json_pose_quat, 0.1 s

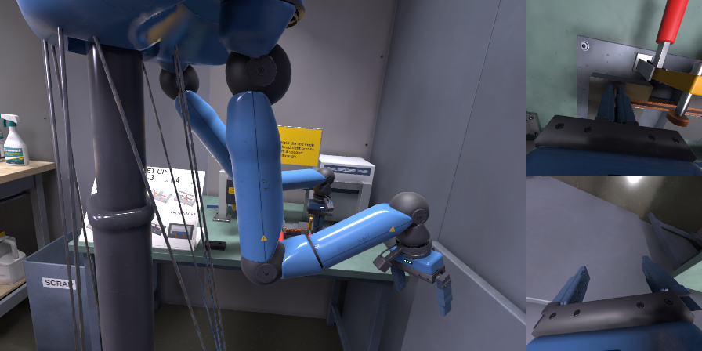R 441 -413 134, 31 -17 -94, 12 98 -14, 94. L 592 59 60, -1 0 -100, -80 60 1, 8. Base. Camera -191 -634 528, 56 79 -25, 82 -56 8
{"right": {"position": [0.441, -0.413, 0.134], "rotation": [0.162, 0.048, 0.983, -0.078], "gripper": 0.094}, "left": {"position": [0.592, 0.059, 0.060], "rotation": [0.006, 0.448, -0.894, -0.001], "gripper": 0.008}, "base": [0.000, 0.000, 0.000]}

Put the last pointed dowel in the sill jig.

{"right": {"position": [0.442, -0.413, 0.134]}, "left": {"position": [0.594, 0.060, 0.058], "rotation": [0.000, 0.448, -0.894, -0.003], "gripper": 0.048}}
